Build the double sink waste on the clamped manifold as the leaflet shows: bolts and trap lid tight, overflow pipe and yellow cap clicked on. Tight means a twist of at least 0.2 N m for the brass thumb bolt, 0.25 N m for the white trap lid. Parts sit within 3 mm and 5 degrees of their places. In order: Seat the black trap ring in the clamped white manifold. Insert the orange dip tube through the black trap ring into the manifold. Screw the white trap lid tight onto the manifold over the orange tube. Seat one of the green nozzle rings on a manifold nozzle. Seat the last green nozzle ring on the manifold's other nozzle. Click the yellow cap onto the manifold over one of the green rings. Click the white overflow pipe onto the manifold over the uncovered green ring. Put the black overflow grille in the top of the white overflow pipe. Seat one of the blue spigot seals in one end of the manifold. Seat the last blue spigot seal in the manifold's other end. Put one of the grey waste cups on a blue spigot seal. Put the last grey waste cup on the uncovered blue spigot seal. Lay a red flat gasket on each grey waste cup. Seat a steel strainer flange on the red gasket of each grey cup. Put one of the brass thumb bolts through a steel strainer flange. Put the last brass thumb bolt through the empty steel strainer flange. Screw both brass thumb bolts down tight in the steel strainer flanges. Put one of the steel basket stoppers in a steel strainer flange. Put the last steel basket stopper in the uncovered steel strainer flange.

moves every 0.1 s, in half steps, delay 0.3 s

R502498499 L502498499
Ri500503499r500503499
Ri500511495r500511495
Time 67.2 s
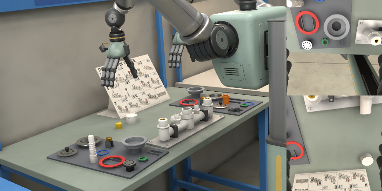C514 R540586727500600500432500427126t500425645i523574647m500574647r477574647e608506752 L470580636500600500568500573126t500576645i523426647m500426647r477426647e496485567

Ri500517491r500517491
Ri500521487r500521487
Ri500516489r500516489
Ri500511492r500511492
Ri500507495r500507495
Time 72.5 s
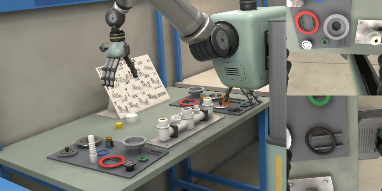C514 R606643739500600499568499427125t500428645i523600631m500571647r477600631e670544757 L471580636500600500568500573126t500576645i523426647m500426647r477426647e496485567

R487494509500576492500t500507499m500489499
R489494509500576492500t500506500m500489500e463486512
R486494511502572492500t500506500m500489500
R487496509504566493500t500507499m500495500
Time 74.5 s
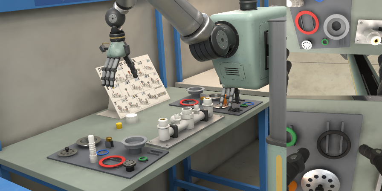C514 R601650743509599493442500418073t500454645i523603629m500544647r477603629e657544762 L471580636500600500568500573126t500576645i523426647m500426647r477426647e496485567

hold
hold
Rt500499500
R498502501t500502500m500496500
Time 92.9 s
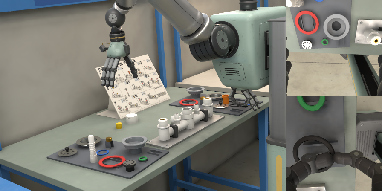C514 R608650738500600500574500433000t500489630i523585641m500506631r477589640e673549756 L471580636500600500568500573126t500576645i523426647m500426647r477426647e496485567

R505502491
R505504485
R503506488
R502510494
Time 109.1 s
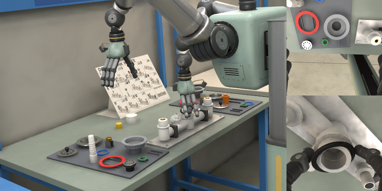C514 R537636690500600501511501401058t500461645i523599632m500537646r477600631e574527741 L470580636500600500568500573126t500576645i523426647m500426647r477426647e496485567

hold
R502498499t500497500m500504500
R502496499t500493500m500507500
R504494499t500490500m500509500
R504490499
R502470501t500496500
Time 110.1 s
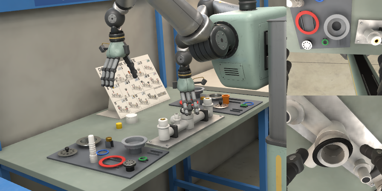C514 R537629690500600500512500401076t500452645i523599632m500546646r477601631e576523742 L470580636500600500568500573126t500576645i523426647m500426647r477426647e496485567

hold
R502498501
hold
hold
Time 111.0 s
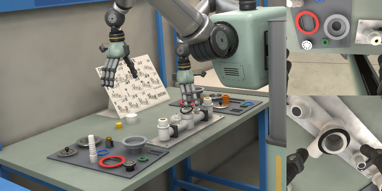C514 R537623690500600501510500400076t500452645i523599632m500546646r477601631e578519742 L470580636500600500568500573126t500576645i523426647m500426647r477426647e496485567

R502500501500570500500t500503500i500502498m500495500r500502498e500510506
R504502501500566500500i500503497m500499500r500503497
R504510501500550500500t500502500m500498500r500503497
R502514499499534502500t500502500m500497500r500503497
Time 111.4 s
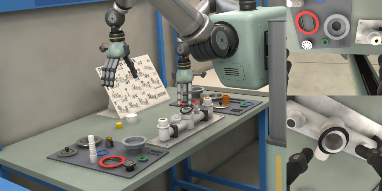C514 R537623690500600500468500405055t500462645i523599632m500535647r477600632e578521743 L470580636500600500568500573126t500576645i523426647m500426647r477426647e496485567

R502510499499518502500t500504500i500502498m500494500r500501499
Rt500502500i500504496m500499500r500504497
Rt500502500i500504496m500497500
Ri500504496m500501500
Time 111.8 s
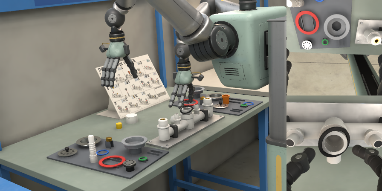C514 R536625690500600500438500421052t500463645i523598633m500533647r477599632e578524744 L470580636500600500568500573126t500576645i523426647m500426647r477426647e496485567

R502500499
R502508499t500501500
R504514499
R504518501
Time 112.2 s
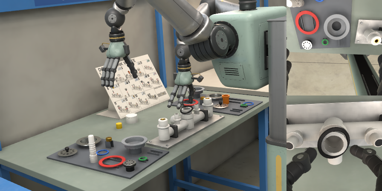C514 R536625690500600500438500422048t500465645i523598633m500531647r477602630e578524744 L470580636500600500568500573126t500576645i523426647m500426647r477426647e496485567

R502520501i500504496
R502520501
R504518501
R502518499
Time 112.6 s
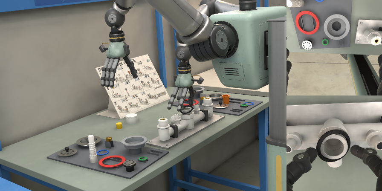C514 R536629690500600500438500422048t500465645i523597634m500532647r477603629e576527744 L470580636500600500568500573126t500576645i523426647m500426647r477426647e496485567

R502514499i500504497
R502508501
R504500501500500500500
R504488501i500504496
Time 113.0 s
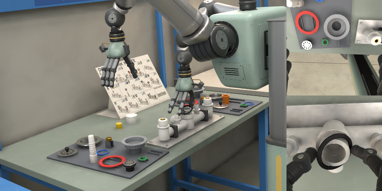C514 R536633690500600500438500422049t500466645i523597634m500532647r477603629e575530744 L470580636500600500568500573126t500576645i523426647m500426647r477426647e496485567

R502474501e505478497
R502464499i500504497
R503462497i500502498
R502466499i500504497
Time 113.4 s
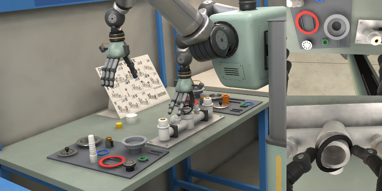C514 R537632690500600500438500422049t500466645i523600632m500532647r477603629e576528743 L470580636500600500568500573126t500576645i523426647m500426647r477426647e496485567

R502474501i500502498
R502486501i500501499
R502494501
Ri500502498
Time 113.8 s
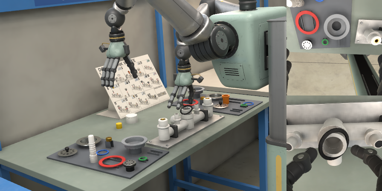C514 R536624690500600500438500422049t500466645i523603629m500532647r477603629e578523743 L470580636500600500568500573126t500576645i523426647m500426647r477426647e496485567

hold
R502500499500498500500t500499500m500502500
R502500499501484498500t500495500m500506500
R502500499503468497500t500492500m500509500
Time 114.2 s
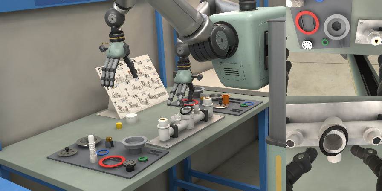C514 R536623690500600500438500422049t500466645i523601631m500532647r477603629e578523743 L470580636500600500568500573126t500576645i523426647m500426647r477426647e496485567

R501502498506454495500t500490500m500510500
R499504496504442493500t500492500e477486472
R499504496505434491500
R499502498505432489500
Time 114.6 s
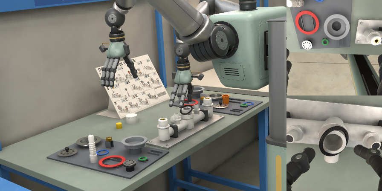C514 R536624690502600502456503410062t500460645i523601631m500540647r477603629e576522741 L470580636500600500568500573126t500576645i523426647m500426647r477426647e496485567

R501502498503432488500
R501502498501430488500
R499502496501432488500e477484464
R500502494502432486500
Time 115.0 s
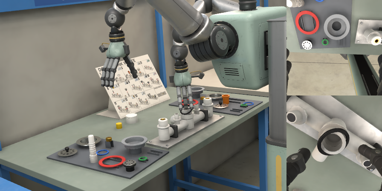C514 R535625689508599508507507401071t500455645i523601631m500543647r477603629e570519734 L470580636500600500568500573126t500576645i523426647m500426647r477426647e496485567

R499502496500436485500
R499502498500442487500
R501504498499454489500
R501504498500470492500
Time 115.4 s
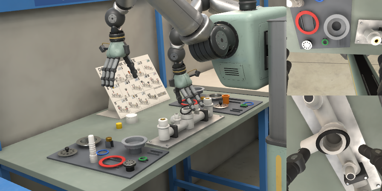C514 R535625688513598514560504420071t500455645i523601631m500543647r477603629e566516727 L470580636500600500568500573126t500576645i523426647m500426647r477426647e496485567

R502500501499484496500
hold
hold
hold
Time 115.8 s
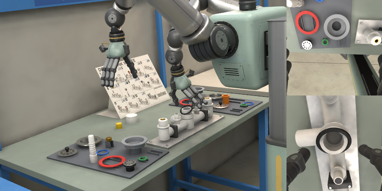C514 R534626688515597517575500434071t500455645i523601631m500543647r477603629e563515723 L470580636500600500568500573126t500576645i523426647m500426647r477426647e496485567

R506512502
R507524504
R509526505
R509520505
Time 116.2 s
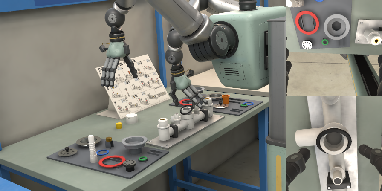C514 R535627688515597517575500433071t500455645i523601631m500543647r477603629e563516723 L470580636500600500568500573126t500576645i523426647m500426647r477426647e496485567

R508508502
hold
hold
hold
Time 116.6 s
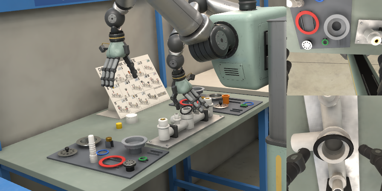C514 R536632689515597517574500433071t500455645i523601631m500543647r477603629e563519724 L470580636500600500568500573126t500576645i523426647m500426647r477426647e496485567

R504502499t500502500i500502498m500498500
Rt500505500m500495500
R504502501
Rt500505500m500495500
Rt500501500i500502498m500498500
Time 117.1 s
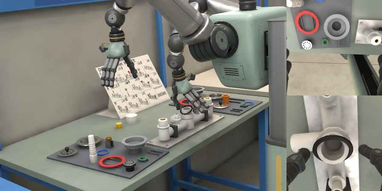C514 R536632689515597517575500433070t500455645i523601631m500543647r477603629e563519724 L470580636500600500568500573126t500576645i523426647m500426647r477426647e496485567

Rt500504500i500500499m500494500r500497503
Ri500498501r500495504
Rt500504500i500498501r500495505
Rt500502500i500504497m500501500r500502498
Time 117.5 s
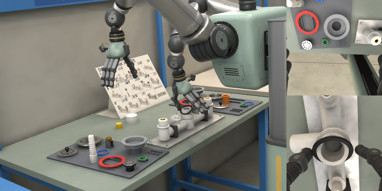C514 R536632689515597517575500433061t500459645i523600632m500538647r477603629e563519724 L470580636500600500568500573126t500576645i523426647m500426647r477426647e496485567

Ri500505496m500502500
Rm500502500
Rt500502500i500504497
R502498499t500503500i500504496
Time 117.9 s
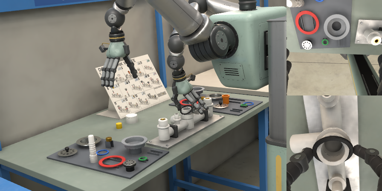C514 R536632689515597517574500433058t500460645i523597634m500536647r477601631e563519724 L470580636500600500568500573126t500576645i523426647m500426647r477426647e496485567

R503492497e498490491
R501484496e500486492
R501480496t500503499
R501478498
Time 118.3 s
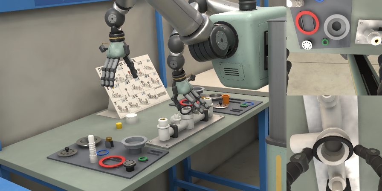C514 R536632689515597517574500433058t500461645i523601631m500537647r477602629e563518724 L470580636500600500568500573126t500576645i523426647m500426647r477426647e496485567

R501478498
R502482501t500499500
R504488501
hold
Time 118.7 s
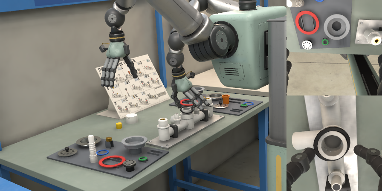C514 R535628688515597517575500433055t500463645i523602629m500537647r477602629e564515723 L470580636500600500568500573126t500576645i523426647m500426647r477426647e496485567

hold
hold
R504500499499510504500
R504500501497524510500
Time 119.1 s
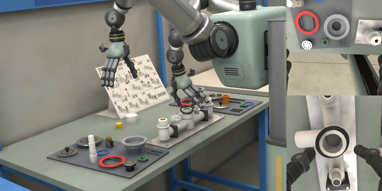C514 R536626688515597517575500433056t500463645i523602629m500537647r477602629e564514723 L470580636500600500568500573126t500576645i523426647m500426647r477426647e496485567

R506498502494540515500
R510498503490552520500
R512500501490556520500
R510500501489554517500
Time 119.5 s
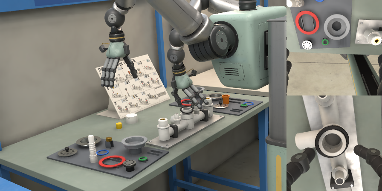C514 R536626688511599512562503421056t500463645i523602629m500537647r477602629e567516729 L470580636500600500568500573126t500576645i523426647m500426647r477426647e496485567

R506498500490540512500e530510534
R504496499493528508500
R504496499497514503500
hold
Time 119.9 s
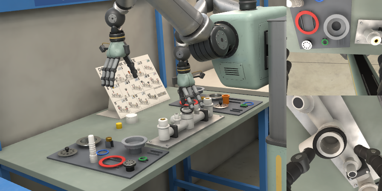C514 R537626688501600502527501404056t500463645i523602629m500537647r477602629e575519739 L470580636500600500568500573126t500576645i523426647m500426647r477426647e496485567

hold
hold
R504504499
R504508499
R502508499
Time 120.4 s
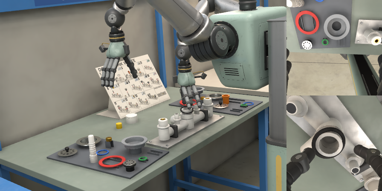C514 R537626688500600500521500402056t500463645i523602629m500537647r477602629e576519740 L470580636500600500568500573126t500576645i523426647m500426647r477426647e496485567

R501506498
R502506501
R504508501
R504508501
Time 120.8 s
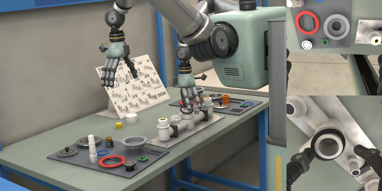C514 R537628688500600500521500402056t500463645i523602629m500537647r477602629e575521740 L470580636500600500568500573126t500576645i523426647m500426647r477426647e496485567

R504506499
hold
hold
R502498501
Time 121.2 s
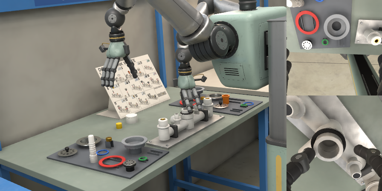C514 R537629688500600500521500402056t500462645i523602629m500537647r477602629e575522740 L470580636500600500568500573126t500576645i523426647m500426647r477426647e496485567

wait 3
R502494501t500501500m500498500
R504486501t500503500i500497503m500494499r500496503
R510472507t500501500i500500501m500498500r500501500
R519462520r500501499
R533462545i500501499
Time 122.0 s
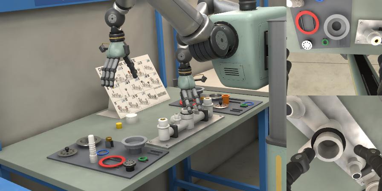C514 R537629688500600500522500402056t500463645i523602629m500536647r477602629e575521740 L470580636500600500568500573126t500576645i523426647m500426647r477426647e496485567

R548468569m500501500e578476546
R556484579i500502498e586486548
R559494582e588498547
R560500585e593504544
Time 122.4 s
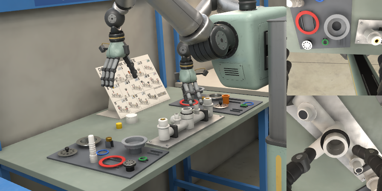C514 R543621697500600500522500402053t500464645i523601631m500534647r477602629e587516747 L470580636500600500568500573126t500576645i523426647m500426647r477426647e496485567

R560502587500498500500e599508540
R557506588e597514533
R557510590e595518526
R556514585e589518518
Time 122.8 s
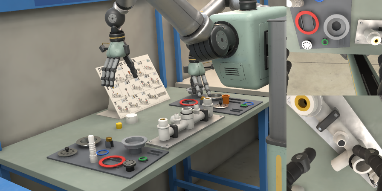C514 R554620714500600500522500402053t500464645i523601631m500535647r477602629e608516757 L470580636500600500568500573126t500576645i523426647m500426647r477426647e496485567

R557514582e588522514
R556512577e583526510
R560512578e580524503
R558514580
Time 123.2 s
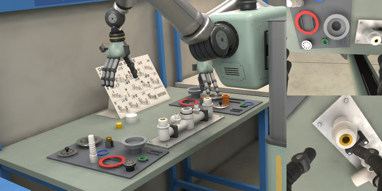C514 R566623733500600499523500403053t500464645i523601631m500535647r477602629e630520762 L471580636500600500568500573126t500576645i523426647m500426647r477426647e496485567

R558516584502498501500
R558518586
R558520584
R559522582
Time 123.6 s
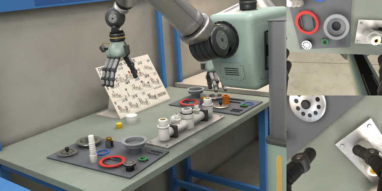C514 R579626751500600499523500403053t500464645i523601631m500535647r477602629e649527762 L471580636500600500568500573126t500576645i523426647m500426647r477426647e496485567

R555520575
R546516562
R533512543501498498500
R517506520
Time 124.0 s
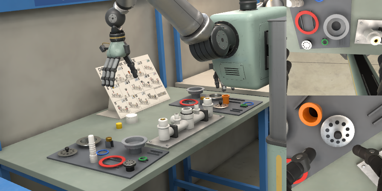C514 R592631770499600499523500403053t500464645i523601631m500535647r477602629e661534760 L471580636500600500568500573126t500576645i523426647m500426647r477426647e496485567

hold
hold
hold
R501498498
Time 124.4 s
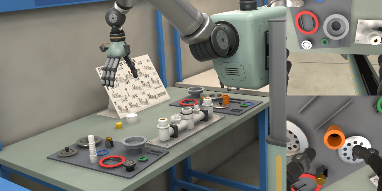C514 R598634778500600499524499403053t500464645i523601631m500535647r477602629e663536759 L471580636500600500568500573126t500576645i523426647m500426647r477426647e496485567

hold
R499498498
R497498497
hold
hold
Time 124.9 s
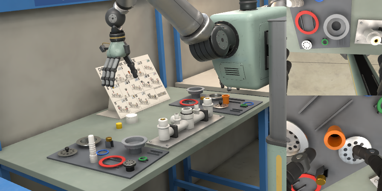C514 R598634778500600500524500403053t500464645i523601631m500535647r477602629e663535759 L471580636500600500568500573126t500576645i523426647m500426647r477426647e496485567

hold
R503512497
R503526497502502501500e497518503
R501532496e494522505
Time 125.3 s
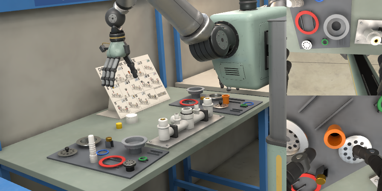C514 R597634778500600500524500403053t500464645i523601631m500535647r477602629e663535759 L471580636500600500568500573126t500576645i523426647m500426647r477426647e496485567

R501532496e494518505
R501528498e494514505
R502520499e495512503
R501510498
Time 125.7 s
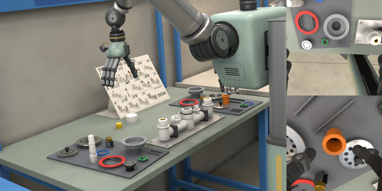C514 R597640777500600500523500403053t500464645i523601631m500535647r477602629e662539760 L471580636500600500568500573126t500576645i523426647m500426647r477426647e496485567

hold
hold
hold
R503502497t500501500i500502498m500498500
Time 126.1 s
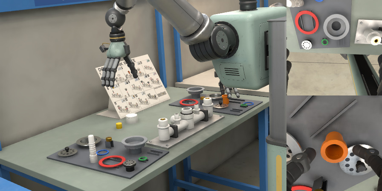C514 R597643777500600500524500403053t500464645i523601631m500535647r477602629e662541760 L471580636500600500568500573126t500576645i523426647m500426647r477426647e496485567

R503504497t500505500m500495500
Rt500508500
R501500498t500505500m500495500
Rt500505500m500495500
Rt500505500m500495500
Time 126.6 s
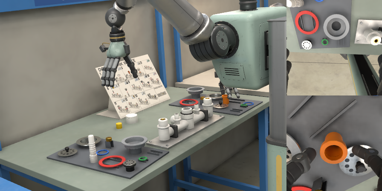C514 R598644777500600500524500403049t500465645i523600631m500532647r477602629e662541760 L471580636500600500568500573126t500576645i523426647m500426647r477426647e496485567

Rt500503499i500502498m500496499r500499501
Rt500506499i500499500m500491498r500496503
R501494496t500508498i500496503m500487496r500494505
R503488497t500508498i500494505r500494505
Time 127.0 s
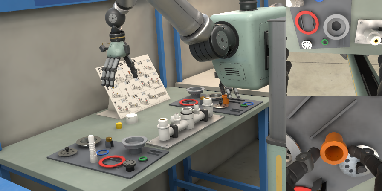C514 R598644777500600500524500403038t500471645i523600631m500527647r477602629e662541760 L471580636500600500568500573126t500576645i523426647m500426647r477426647e496485567

R503484497t500509498i500495504m500487497r500494505
R501482496i500497502m500488497r500494505
R501476496i500497502r500493504
R502472499r500493504
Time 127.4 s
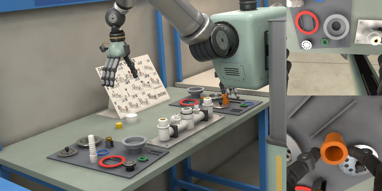C514 R598643777500600500524500403036t500472645i523592638m500525646r477596635e663541760 L471580636500600500568500573126t500576645i523426647m500426647r477426647e496485567

R501482498i500497502r500493504
Rr500493504
Rr500493504
Rr500493504
